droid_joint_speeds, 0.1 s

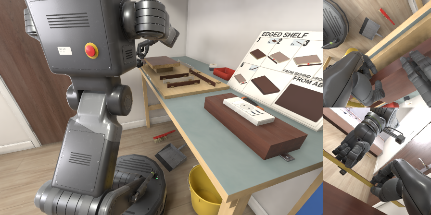R joints 79 4 -60 32 -67 96 90, 538 12 954, -15 26 -95, -47 83 30, 0, tips 16 38 124, 25 50 126, 4 49 124, -10 43 56, -22 42 51. L joints 72 36 -81 115 62 -54 -162, 464 -35 944, 45 -87 -20, 10 -18 98, 8, tips 17 -30 106, 18 -62 107, 6 -43 72, -10 -40 64, -22 -39 58. Torso joints 287. Base. Camera -513 -380 1147, 85 20 -49, 22 -98 -3

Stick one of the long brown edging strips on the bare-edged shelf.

[0.00, 0.00, 0.00, 0.00, 0.00, 0.00, 0.00, 1.00, 0.000, 0.000, 0.000, 0.000, 0.000, 0.000, 0.000, 0.000, 0.000, 0.000, 0.000, 0.000, 0.000, 0.000, 0.000, 0.00, 0.00, 0.00, 0.00, 0.00, 0.00, 0.00, 1.00, 0.000, 0.000, 0.000, -0.001, 0.015, -0.003, 0.001, -0.003, -0.020, 0.000, 0.000, -0.018, 0.000, 0.000, 0.000, 0.000, 0.000, 0.000, 0.00]
